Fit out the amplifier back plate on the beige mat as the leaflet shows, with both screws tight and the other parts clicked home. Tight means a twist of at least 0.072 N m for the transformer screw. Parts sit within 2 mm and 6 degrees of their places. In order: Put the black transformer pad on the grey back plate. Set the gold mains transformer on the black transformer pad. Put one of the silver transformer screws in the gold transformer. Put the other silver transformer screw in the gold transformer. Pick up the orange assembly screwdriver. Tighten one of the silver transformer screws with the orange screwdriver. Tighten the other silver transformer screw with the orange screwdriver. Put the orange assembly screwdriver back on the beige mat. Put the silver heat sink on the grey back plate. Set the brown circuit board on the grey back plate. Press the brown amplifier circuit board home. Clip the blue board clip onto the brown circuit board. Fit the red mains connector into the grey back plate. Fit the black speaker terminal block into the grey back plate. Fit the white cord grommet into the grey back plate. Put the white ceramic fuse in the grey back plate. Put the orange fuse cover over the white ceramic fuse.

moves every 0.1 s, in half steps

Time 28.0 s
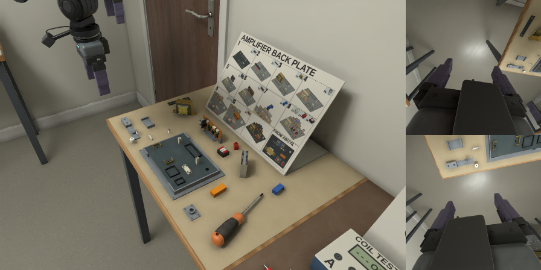C539 R429603428501600501554501416094e421479379 L419590531499600501555501417094e334563542

hold
B500498500
B501493500
B502486500
B502478500
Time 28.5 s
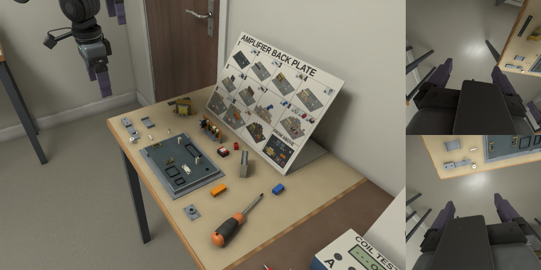C539 R432603425501600501554501416094e423479377 L422590528498600501555501417094e336563539

B503471501
B504465501
B505459501
B505453500
B506449500
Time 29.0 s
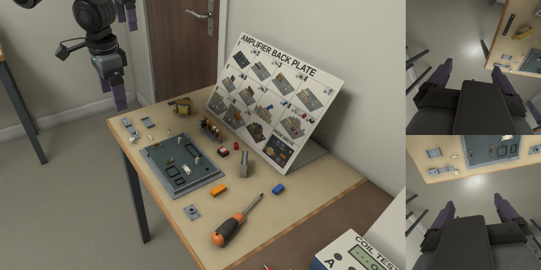C539 R446603408501600501555501416094e436479361 L436590510499600501555501417094e349563523

B507444501
B507440501
B507437501
B507434501
B508432501
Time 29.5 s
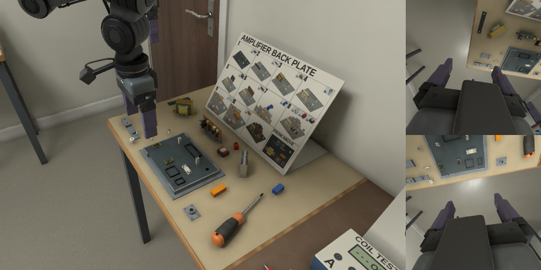C539 R469603381501600501555501416094e458479335 L458590484498600501556501417094e371563497

B508431501
B508431501
B508431501
B508432501
B507433501
